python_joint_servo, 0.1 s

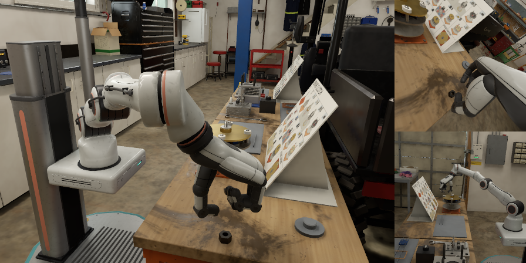R joints 47 60 23 1 110 -112, 655 -443 58, -1 1 -100, 85 53 0, 21, tips 24 37 154, 24 96 156, 9 62 105, -14 57 94, -31 55 85. Torso joints 317. Base. Camera 718 -954 419, -23 91 -33, 97 25 1
arm.servo_j([0.822, 1.041, 0.393, 0.013, 1.916, -1.955])
arm.gripper.move(0.021)
arm.move_thumb(0.024, 0.037, 0.154)
arm.move_index(0.024, 0.096, 0.156)
arm.move_middle(0.009, 0.062, 0.105)
arm.move_ring(-0.014, 0.057, 0.094)
arm.move_little(-0.031, 0.055, 0.085)
torso.move(0.317)
base.move(0.000, 0.000, 0.000)

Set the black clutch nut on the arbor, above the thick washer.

arm.servo_j([0.823, 1.020, 0.469, 0.045, 1.850, -1.958])
arm.move_ring(-0.014, 0.058, 0.093)
arm.move_little(-0.030, 0.055, 0.084)
